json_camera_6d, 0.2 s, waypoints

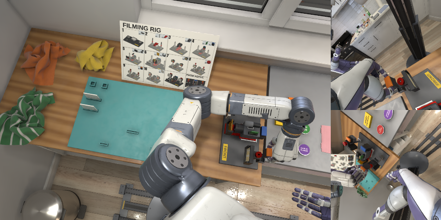R 458 282 812, -94 -33 7, 4 8 100, 96, tips 15 -12 123, 21 106 124, 4 106 125, -13 107 122, -28 104 102. L 387 159 919, 1 31 95, 16 -94 31, 15, tips 18 -24 124, 17 -64 125, 7 -45 63, -10 -43 56, -22 -42 51. Base. Camera 1139, 0 -31 -95
{"right": {"position": [0.458, 0.282, 0.812], "rotation": [0.331, -0.942, 0.061, 0.044, 0.079, 0.996], "gripper": 0.096, "thumb": [0.015, -0.012, 0.123], "index": [0.021, 0.106, 0.124], "middle": [0.004, 0.106, 0.125], "ring": [-0.013, 0.107, 0.122], "little": [-0.028, 0.104, 0.102]}, "left": {"position": [0.387, 0.159, 0.919], "rotation": [-0.987, -0.146, 0.063, 0.159, -0.939, 0.306], "gripper": 0.015, "thumb": [0.018, -0.024, 0.124], "index": [0.017, -0.064, 0.125], "middle": [0.007, -0.045, 0.063], "ring": [-0.010, -0.043, 0.056], "little": [-0.022, -0.042, 0.051]}, "base": [0.000, 0.000, 0.000]}

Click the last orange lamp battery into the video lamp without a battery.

{"right": {"position": [0.458, 0.282, 0.812], "rotation": [0.331, -0.942, 0.060, 0.044, 0.079, 0.996], "gripper": 0.096, "thumb": [0.015, -0.012, 0.123], "index": [0.021, 0.106, 0.124], "middle": [0.004, 0.106, 0.125], "ring": [-0.013, 0.107, 0.122], "little": [-0.028, 0.104, 0.102]}, "left": {"position": [0.399, 0.176, 0.944], "rotation": [-0.983, -0.168, 0.069, 0.181, -0.933, 0.311], "gripper": 0.001, "thumb": [0.020, -0.047, 0.117], "index": [0.018, -0.044, 0.118], "middle": [0.007, -0.045, 0.063], "ring": [-0.010, -0.043, 0.056], "little": [-0.022, -0.042, 0.050]}, "base": [0.000, 0.000, 0.000]}
